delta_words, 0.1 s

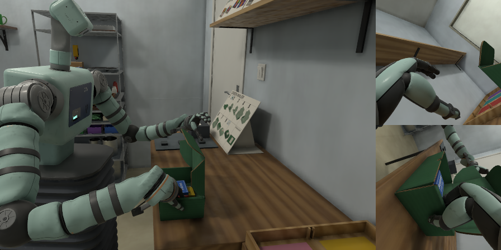R -13 428 663, 44 87 23, -9 -21 97, 5, tips 11 29 104, 15 45 105, 3 47 105. L 67 282 958, 40 36 -84, -20 93 31, 75, tips 12 4 104, 18 -83 105, 3 -83 105. Camera 1276, 0 27 96, 100 -2 0

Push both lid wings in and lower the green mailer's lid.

R right 5 away 11 cw 2 close 5t505524490i502485492m500493496 L right 0 close 1t500500500i500500500m500500500
